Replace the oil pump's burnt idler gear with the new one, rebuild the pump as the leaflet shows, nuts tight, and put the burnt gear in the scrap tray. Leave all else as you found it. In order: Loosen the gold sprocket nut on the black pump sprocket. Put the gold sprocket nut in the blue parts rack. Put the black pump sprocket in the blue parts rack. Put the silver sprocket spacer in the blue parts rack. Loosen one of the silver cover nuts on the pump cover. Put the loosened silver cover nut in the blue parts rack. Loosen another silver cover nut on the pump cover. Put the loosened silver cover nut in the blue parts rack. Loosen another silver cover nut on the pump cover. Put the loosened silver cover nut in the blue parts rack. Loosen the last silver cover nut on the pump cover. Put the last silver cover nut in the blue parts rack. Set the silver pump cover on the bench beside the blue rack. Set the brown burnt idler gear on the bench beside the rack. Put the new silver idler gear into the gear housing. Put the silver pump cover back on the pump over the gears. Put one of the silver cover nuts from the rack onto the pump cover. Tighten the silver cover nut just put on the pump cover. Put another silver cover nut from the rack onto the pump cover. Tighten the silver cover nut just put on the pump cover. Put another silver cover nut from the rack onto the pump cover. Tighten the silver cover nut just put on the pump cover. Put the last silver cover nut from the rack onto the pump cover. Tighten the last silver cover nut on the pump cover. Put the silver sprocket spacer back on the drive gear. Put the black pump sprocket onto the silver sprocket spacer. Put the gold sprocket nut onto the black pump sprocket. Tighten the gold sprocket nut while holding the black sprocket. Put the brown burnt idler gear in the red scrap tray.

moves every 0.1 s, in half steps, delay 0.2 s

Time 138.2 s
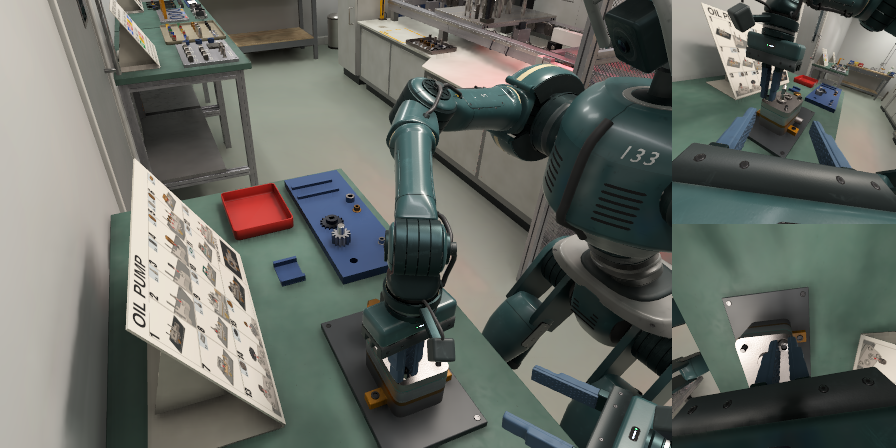C534 R520632354500600500412500453012e532567426 L553622337425514564565500576075e663586292

R500500500500406500500
R500500500500388500500
R500500500498386501500
R500500500498384501500
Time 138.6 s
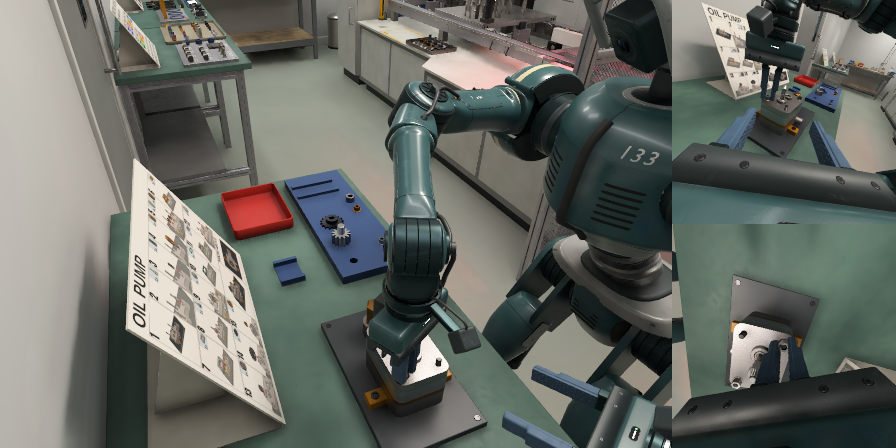C534 R520632354500600500444500417012e532568427 L553622337425514564565500576075e663586293

R500500500499384503500
R500500500499384503500
R500500500500384500500
R501502502500384500500
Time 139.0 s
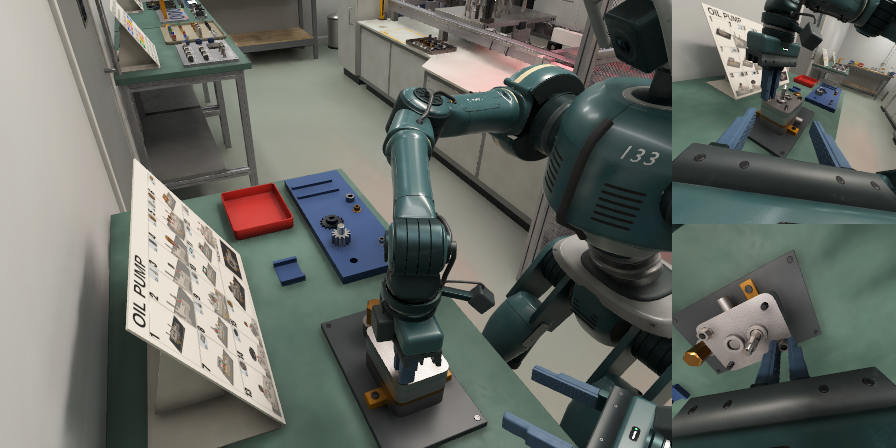C534 R520632353500600500529500404012e531571427 L553622337425514564565500576075e663586293

R499502503500386500500
R499502503500384500500
R499502503501382502500
R499502503501384502500
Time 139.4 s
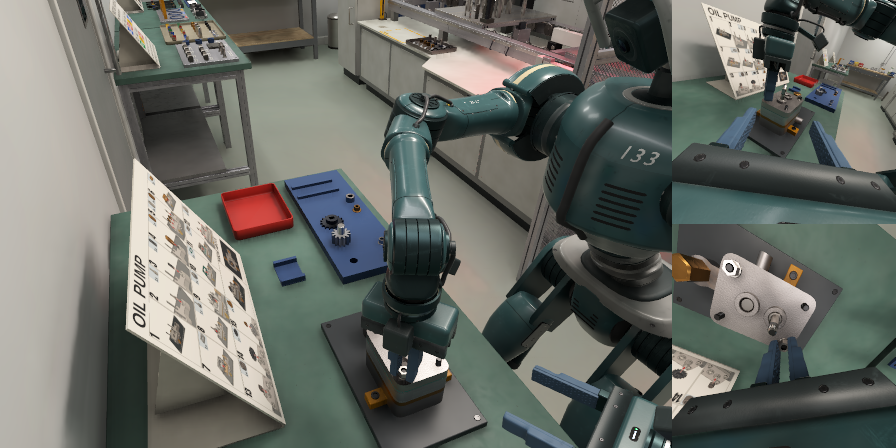C534 R521632353500600500593500463012e530573427 L553622337425514564565500576075e663586293

R499502503500386500500
R499502503500384500500
R499502503500384500500
R499502503500384500500
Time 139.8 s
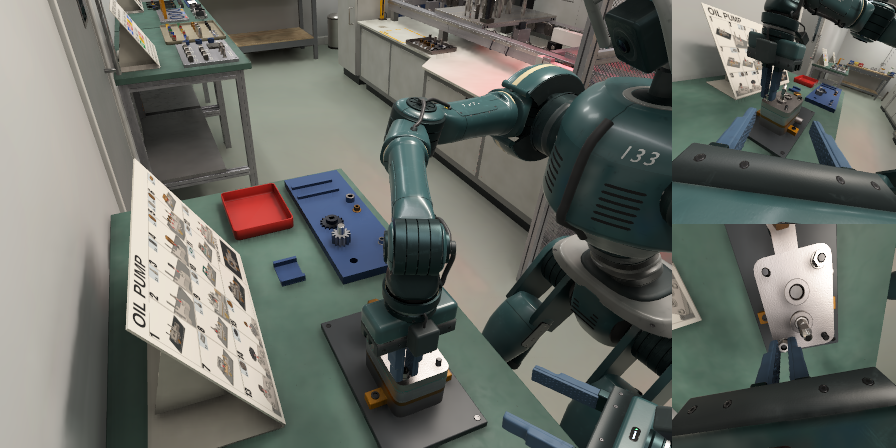C534 R521632353500600500587500549012e530575428 L553622337425514564565500576075e663586293

R499502503499384503500
R499502503499384503500
R499502503500384500500
R499502503502384499500
